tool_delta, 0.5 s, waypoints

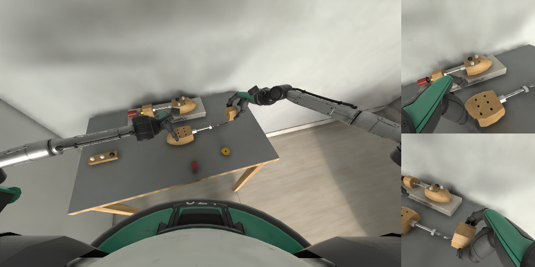R 149 490 448, -40 90 -14, -32 0 95, 51, tips 15 10 125, 24 76 125, 6 76 125, -10 42 56, -22 41 51. L -122 508 364, 35 93 12, 33 -1 -94, 96, tips 15 12 123, 23 -106 124, 6 -107 125, -10 -40 66, -21 -39 59. Base. Head 0 54. Camera 1392, 0 83 55, 100 0 0

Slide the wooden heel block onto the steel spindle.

R444499548500500501486t502531494i499484497m499485496r500500500l500500500 L500500500i500500500m500500500r500500500l500500500 B500500500
